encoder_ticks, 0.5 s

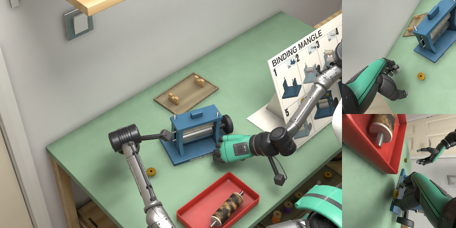R joints 114 19 -107 120 -149 70 -139, 501 72 844, 63 -27 -73, 42 91 4, 12, tips 15 28 124, 15 65 125, 7 44 67, -10 42 59, -21 40 54. L joints 104 64 -80 85 98 -63 -15, 631 311 903, 0 0 -100, -82 57 0, 56, tips 15 -11 124, 21 -82 126, 4 -82 125, -13 -83 121, -28 -85 109. Torso joints 144. Base. Camera -108 850 1967, 52 -49 -70, -68 -74 1
3341,2269,833,3417,352,2842,461,12,15,28,124,15,65,125,7,44,67,-10,42,59,-21,40,54,3227,2772,1136,3012,3159,1336,1876,56,15,-11,124,21,-82,126,4,-82,125,-13,-83,121,-28,-85,109,144,0,0,2048

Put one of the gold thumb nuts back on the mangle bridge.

3323,2277,900,3404,473,2876,519,0,13,32,123,16,61,124,7,44,67,-10,42,60,-21,41,54,3227,2772,1136,3012,3159,1336,1876,56,15,-11,124,21,-82,126,4,-82,125,-13,-82,121,-28,-85,109,144,0,0,2048
